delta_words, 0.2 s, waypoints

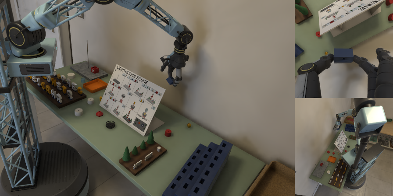R 202 657 1260, -5 99 12, -29 -13 95, 53, tips 0 -41 176, 30 102 173, 0 36 178, -30 96 176. Base. Camera 951, 4 54 84, 100 -8 0

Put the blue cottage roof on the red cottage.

R left 41 up 11 away 50 ccw 4 tipleft 1 close 15t500507499i500496502m500489498r500500500
